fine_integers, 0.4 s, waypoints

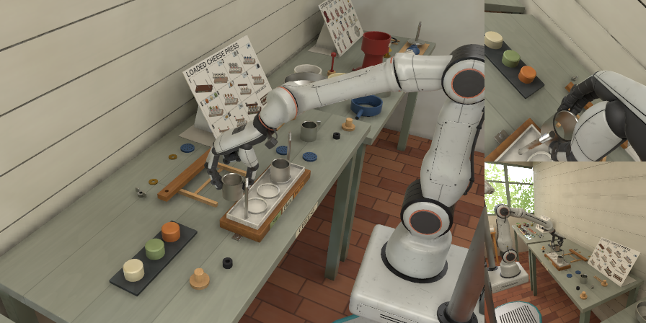R 568 56 962, 1 1 -100, 98 19 1, 51, tips 21 29 176, 34 101 178, 9 101 178, -15 61 80, -31 60 72. Camera 95 1032 1772, 34 -75 -56, -91 -41 0
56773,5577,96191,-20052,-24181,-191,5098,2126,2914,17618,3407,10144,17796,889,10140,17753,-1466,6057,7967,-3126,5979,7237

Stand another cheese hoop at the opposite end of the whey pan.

51065,2773,93754,-20523,-23705,17,3652,2317,5268,17129,3245,8958,17556,898,8998,17435,-1493,6101,7918,-3059,5973,7238
